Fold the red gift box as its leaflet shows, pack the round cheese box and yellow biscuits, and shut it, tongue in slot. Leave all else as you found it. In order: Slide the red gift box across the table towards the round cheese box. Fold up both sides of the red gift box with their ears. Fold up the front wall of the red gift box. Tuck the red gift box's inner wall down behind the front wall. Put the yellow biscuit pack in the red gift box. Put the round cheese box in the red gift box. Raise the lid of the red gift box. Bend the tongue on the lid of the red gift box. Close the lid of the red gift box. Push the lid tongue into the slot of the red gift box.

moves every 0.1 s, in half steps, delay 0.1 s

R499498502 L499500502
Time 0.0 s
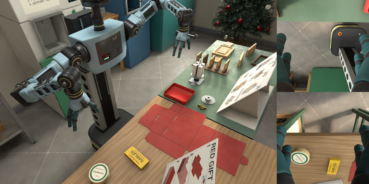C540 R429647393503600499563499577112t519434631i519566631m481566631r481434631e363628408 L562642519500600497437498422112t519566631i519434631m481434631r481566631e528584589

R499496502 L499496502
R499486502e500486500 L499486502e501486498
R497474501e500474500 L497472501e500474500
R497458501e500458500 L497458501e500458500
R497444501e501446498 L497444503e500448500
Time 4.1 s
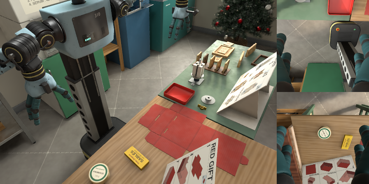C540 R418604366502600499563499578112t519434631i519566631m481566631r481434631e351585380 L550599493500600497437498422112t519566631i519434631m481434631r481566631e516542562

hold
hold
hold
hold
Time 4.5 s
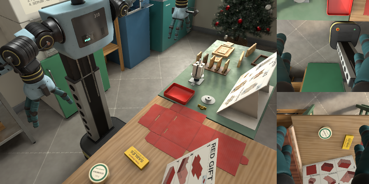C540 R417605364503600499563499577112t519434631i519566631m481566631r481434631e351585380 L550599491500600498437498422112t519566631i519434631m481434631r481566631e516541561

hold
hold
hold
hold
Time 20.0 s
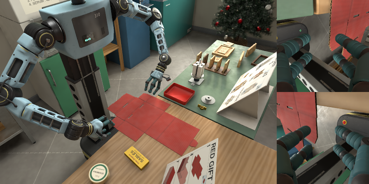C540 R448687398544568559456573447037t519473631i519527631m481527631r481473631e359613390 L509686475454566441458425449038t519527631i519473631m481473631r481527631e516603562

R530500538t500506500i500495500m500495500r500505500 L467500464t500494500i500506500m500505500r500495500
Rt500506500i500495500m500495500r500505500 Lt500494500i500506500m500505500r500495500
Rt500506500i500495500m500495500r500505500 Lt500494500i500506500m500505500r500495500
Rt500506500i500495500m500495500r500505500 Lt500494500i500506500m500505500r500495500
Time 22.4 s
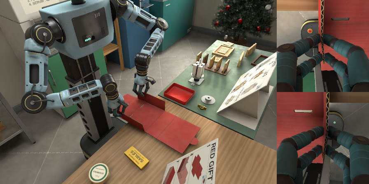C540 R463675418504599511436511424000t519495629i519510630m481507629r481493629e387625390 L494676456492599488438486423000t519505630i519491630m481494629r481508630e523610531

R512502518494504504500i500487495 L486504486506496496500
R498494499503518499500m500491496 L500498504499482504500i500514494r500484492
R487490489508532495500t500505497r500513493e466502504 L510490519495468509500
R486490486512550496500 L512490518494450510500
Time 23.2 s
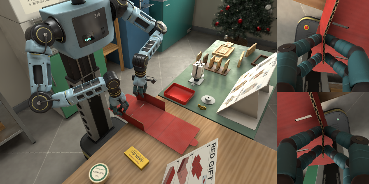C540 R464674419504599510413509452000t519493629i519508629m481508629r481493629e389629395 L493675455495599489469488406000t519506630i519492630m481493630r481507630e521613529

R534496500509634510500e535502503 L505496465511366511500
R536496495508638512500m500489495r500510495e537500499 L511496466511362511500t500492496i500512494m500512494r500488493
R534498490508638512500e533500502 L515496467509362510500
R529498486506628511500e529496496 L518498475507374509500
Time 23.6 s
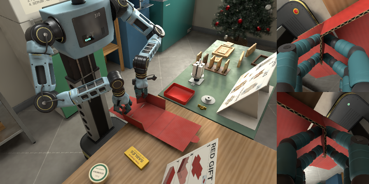C540 R466674420506599511401505511000t519493629i519508629m481508630r481494629e393630397 L493674451495599491530493405000t519507630i519492630m481492630r481506629e517618526

R521498485505606508500e519498501 L520500482506394507500r500489494
R511496489506560502500t500508497i500491496r500509496e506496496 L514500492502440505500
R498496495504510495500 L503498503497490503500
R482496502505458487500 L495498517487544501500
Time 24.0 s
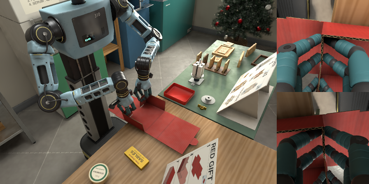C540 R471673420508599511431497572000t519493629i519507629m481508629r481494629e397629397 L495674447495600492584500446000t519507630i519492630m481492629r481506629e514622525

R470496505505418476500 L488496530476582501500
R461496502505398470500 L491496539468602500500
R456496498505394465500 L495498545464604499500
R460498493504410467500 L499498540467588498500
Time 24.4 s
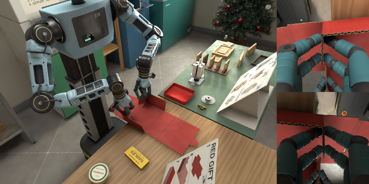C540 R468673419514597518412504548000t519493630i519508630m481508629r481494629e391626392 L495674450490598484564494423000t519507630i519492630m481492629r481506629e516619531

R466498493502432473500t500506497i500492496m500492496r500507497 L500500532474568496500t500493497i500509496m500509497r500491496
R478498496500458483500t500502499i500497499m500497499r500502499 L500500522484542498500t500498499i500503499m500503499r500497499
Rt500499500i500501500m500501500r500499500 Lt500501500i500499500m500499500r500501500
Rt500497500i500503500m500503500r500497500 L500498506496510499500t500503500i500497500m500497500r500503500
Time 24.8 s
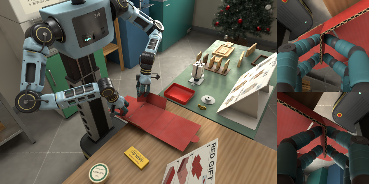C540 R464674417519594527402518509000t519493630i519508630m481509630r481494629e382621386 L495674454482595474528480406000t519507630i519492630m481491630r481506629e518614541

Rt500495500i500505500m500505500r500495500 Lt500505500i500495500m500496500r500505500
R497500501t500483500i500517500m500517500r500482501 Lt500518500i500484500m500483500r500519501
Rt500485501i500515501m500515501r500484502 Lt500516500r500516501
Ri500511501m500510501 L499500502t500511500m500489500r500512501
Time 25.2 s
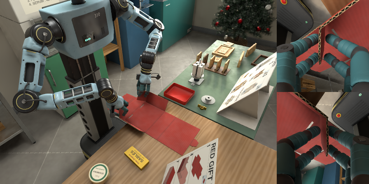C540 R463674417520594527402519505012t519486630i519514630m481515630r481488629e381620386 L495674455482595473524478405012t519514631i519486631m481486630r481513630e519613542

Rm500504501 Lm500496501r500505501
hold
R498494499t500499500 L499494502
R492468493r500499500 L503468508r500501500
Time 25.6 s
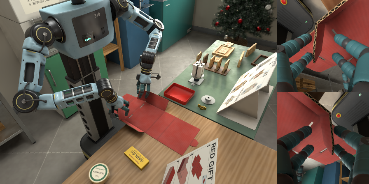C540 R463674417519594527402519505033t519475631i519525631m481525631r481476631e381620386 L495674455482595473524478405034t519525631i519475631m481475631r481525631e519613542

R486440486 L508440514
R483426483 L515428521
R486430480500496500500t500494500i500506500m500506500r500494500 L517432528500504500500t500503500i500497500m500497500r500503500
R505452476495484502500 L512456541495514496500
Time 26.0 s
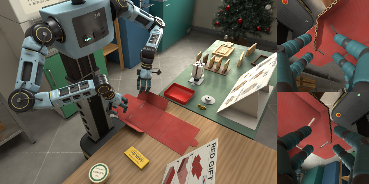C540 R461665414520594527402519505034t519474631i519525631m481525631r481475631e379617384 L497666457482595473524478406034t519525631i519475631m481475631r481525631e520611544

R529474469489468506500i500506500r500494500 L499484553490530494500t500506500i500494500m500494500r500506500
R561490453477444508500t500487500i500514500m500514500r500486500 L481512572483552489500t500507500i500493500m500493500r500507500
R589496438468420511500t500495500i500506500m500506500r500494500 L466536588474574484500
R614500422458396514500t500485500i500516500m500516500r500485500 L449562604468598477500t500511500i500488500m500488500r500512500
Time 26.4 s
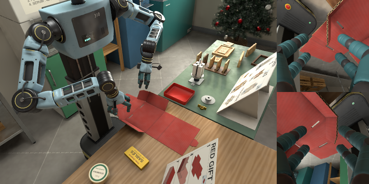C540 R467661408512596524402516485055t519464631i519535631m481535631r481465631e386616381 L497663465481594471506471404047t519532631i519469631m481469631r481531631e521605552

R628500415453384516500t500496500i500505500m500505500r500495500 L439580613463610475500t500505500i500494500m500494500r500506500
R610500427458398514500t500485500i500516500m500515500r500484500 L444576599468594479500t500509500i500490500m500490500r500510500
R581498446468424511500t500482500i500520500m500519500r500480500 L456558573476570484500
R545498468481456505500t500483500 L473534543487540490500
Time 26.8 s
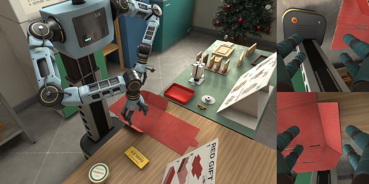C540 R487661396495600504426499432079t519452631i519547632m481547632r481453632e411611381 L489675480475590465453458422065t519541631i519460631m481460631r481540631e516597565

Ri500511499 L484516519493520495500
Rm500505499
Rt500499500
hold
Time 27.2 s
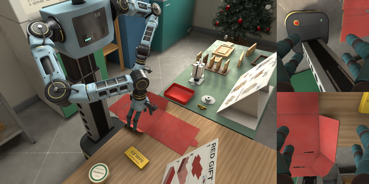C540 R492660393493600497436494423107t519438631i519562631m481561631r481438631e418609382 L486678484473590465443456431071t519544631i519456631m481456631r481544631e515596568

hold
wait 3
L497500497
hold
hold
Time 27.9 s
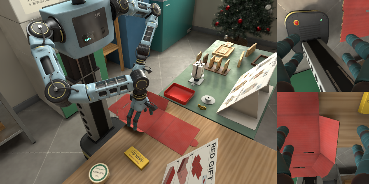C540 R492660393494600497436494423108t519438631i519562631m481562631r481438631e418609382 L486678483473590465443456431071t519544631i519456631m481456631r481544631e515596568

hold
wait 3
R500540500 L492530503487500510500
R503578499 L491562507478500519500
R502602501e504534527 L492588510474498522500
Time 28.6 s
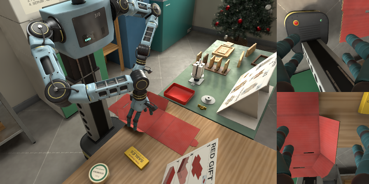C540 R492661393494600497436494423108t519438631i519562631m481562631r481438631e418609383 L486678483473590465443456431071t519544631i519456631m481456631r481544631e515596568

R501598503e505534530 L495594509478498517500e495532485
R499582502 L491588501486498509500e497542475
R497564501 L487578490
R497546501 L476554478
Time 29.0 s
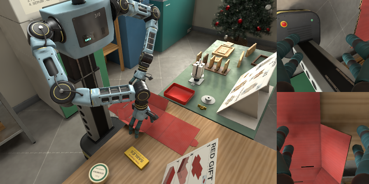C540 R493677393493600498436494423108t519438631i519562631m481562631r481438631e420614387 L485693484463580453449440438072t519544631i519456631m481456631r481544631e514601566

R497530501 L469530469
R497516501 L471508469
L477492476
L487468484
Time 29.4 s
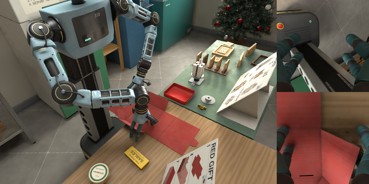C540 R493682393494600498436495423108t518438631i519562631m481562631r481438631e420615388 L482700481463580452450439438072t519544631i519456631m481456631r481544631e513608562

L493444491
L498428493
L500420494t500502500
L509418488
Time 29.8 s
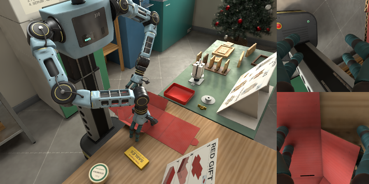C540 R493682393495600499436496423108t518437631i519562631m481562631r481438631e419615388 L480693478463580452450440438070t519542631i519456631m481456631r481544631e513606563

L517418483t500503500
L527422474
L534424468500498500500t500504500
Rt500501500 L541428462
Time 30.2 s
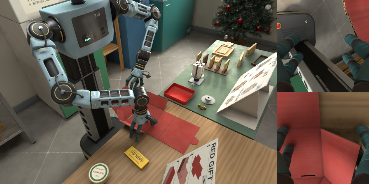C540 R493682393495600499437496423108t518437631i519562631m481562631r481438631e419615388 L482681476464580452449440438070t519542631i519456631m481456631r481544631e515600566

Rt500503500i500499500m500498500r500501500 L549434457497500501500t500505500
R499508502494500504500t500505501i500492502m500492502r500508502 L555454453497512503500
R502506505492500505500t500510502i500485503m500485503r500515503 L559476452493526506500t500505500
R506506511488500508500t500513503i500480503m500480503r500520503 L559492452490544509500
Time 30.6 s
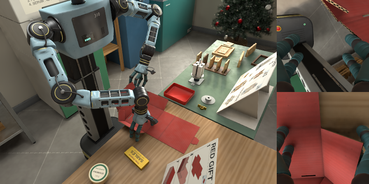C540 R493682393495600499437496423107t518438631i519561631m481561631r481439631e419615388 L488671471464580452450440438070t518543631i519456631m481456631r481544631e517597564

R508506514485500511500r500519503 L559500452488556515500t501504500
R509506516482502514500t500511501i500488500m500487500r500519501 L550498453489562513500
R509508516480502518500t500510501i500492500m500490500r500517501 L540496453492564510500
R511510515477500521500t500509500i500493499m500491499r500516500 L527490453497558503500t501500500
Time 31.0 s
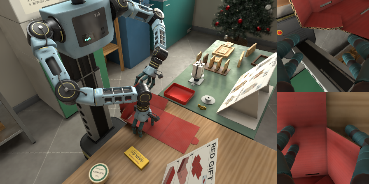C540 R495681395493600495437491423077t518449633i519542634m481544634r481449633e423615390 L498670464447575460439434456075t519547631i519456631m481456631r481544631e521602555

R509510514474500522500t500509499i500492498m500490498r500516499 L515488450501552496500
R509512514471500525500t500509499i500491498m500490498r500515499 L503484448504542489500t500501500i500503500m500501500r500498500
R506514513470500527500t500512498i500487496m500486497r500519497 L495482447506534485500t499500500
R502514507474500522500t500514498i500484496m500483496r500521497 L491484456506522485500
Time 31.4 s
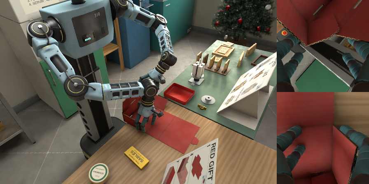C540 R498679399484598485438478424057t518461631i519534633m481535632r481461632e431613395 L501669457438575477429433477075t519547631i519456631m481456631r481544631e523607541

L491488469504514489500m500501500
Ri500484496m500482496r500508498 Lt500499500
R499510504493502508500t500500501i500491498m500490498r500498500 L497496492
Rt500495502i500496499m500495499r500492501
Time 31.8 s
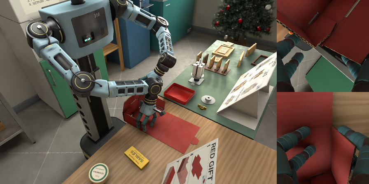C540 R498680399478595476440468427042t518473629i519531631m481533631r481480629e436612400 L500667451440579485423439483073t518547631i519457631m481457631r481542631e525607533

Rt500492502i500499500m500498500r500490502
Rt500491502i500501500m500499500r500490502
Rt500490502i500501500m500500501r500490502
Ri500502500m500501500r500489502
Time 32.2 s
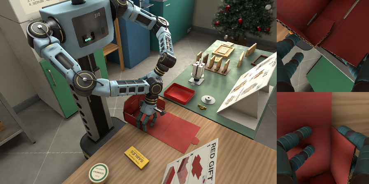C540 R498680399477594475440465428040t518475629i519532631m481533631r481478629e436612401 L500667451441579485423439483074t518546631i519457631m481457631r481542631e525607533

Rt500489502i500502500m500501500r500488502 L497498497500496500500
R499508504i500502500 L494498493497476507500e500496522
Ri500502500r500488502 L491496490495452513500
Rm500501500 L495496485494438515500
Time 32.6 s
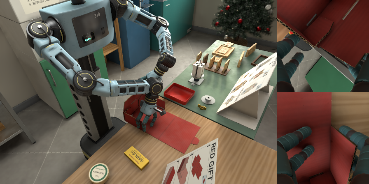C540 R498680399476594474440465428043t518475629i519534631m481535631r481477629e437612401 L500667450441579483423439481074t518546631i519456631m481457631r481542631e525607533

L501498481496436511500
Ri500501500 L508500475501440498500
Rt500489502r500488502 L510504468510444487500
L510508463520450476500
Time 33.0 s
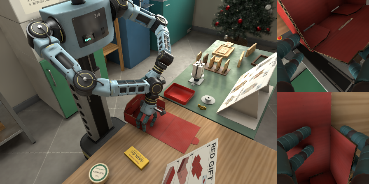C540 R498680399476594474440465428044t518475629i519535631m481536631r481476629e437612401 L499666448444575465436434461074t518546631i519456631m481457631r481542631e524606541

L512510459527456470500
L514512458532464467500
L515512463535466466500
L512512475535464471500
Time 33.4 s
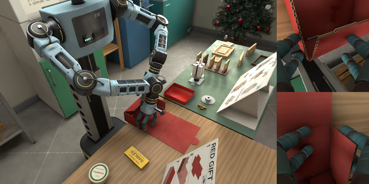C540 R498680400476594474440465428045t519474629i519535631m481536631r481475629e437612401 L502668443466586462442449436075t518547631i519456631m481457631r481542631e525606537

L507510488534456474500
L498506506530440479500
L488504521525424486500
L477500532523404492500
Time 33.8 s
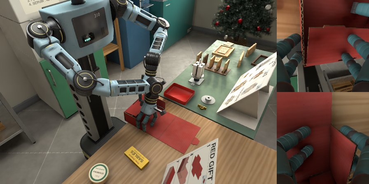C540 R498680400476594474440465428045t519473629i519535631m481536631r481475629e437612401 L503669441486595473453470417073t518547631i519458631m481455631r481542631e525607528

L472500534519394495500
L476502518517416496500
L486506499
L495512481509478499500t500498500i500499500m500501500
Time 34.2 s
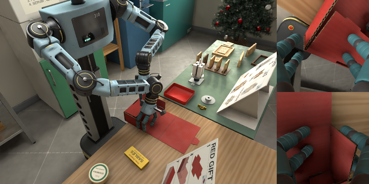C540 R498680399476594474440465428046t519473629i519535631m481536631r481474629e437612401 L499668446500598479494479402072t518547631i519459631m481457631r481544631e523611527

L499518474511492500500
L501526475513498501500t500498500i500497501m500499500r500503501
L502530479515500500500i500498500
L501534486517502500500i500499500r500504501
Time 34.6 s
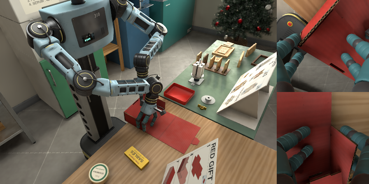C540 R498680399476594474440465428046t519473629i519535631m481536631r481474629e437612401 L498670443503599484510484402072t518545631i519457631m481457631r481542631e521613521

L500534489519502501500
L498530493517500500500
L498522495i500504501
Li500505501r500498500
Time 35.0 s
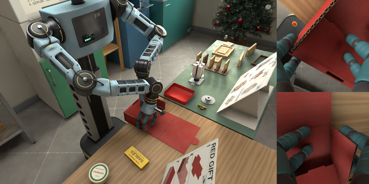C540 R498680399476594474440465428046t519473629i519535631m481536631r481474629e437612401 L498674441502600493509492401076t518544631i519452630m481457631r481547631e520614515

L498510499504502500500i500507501
Li500508501r500497500
Li500509501r500497500
Li500510501r500496501
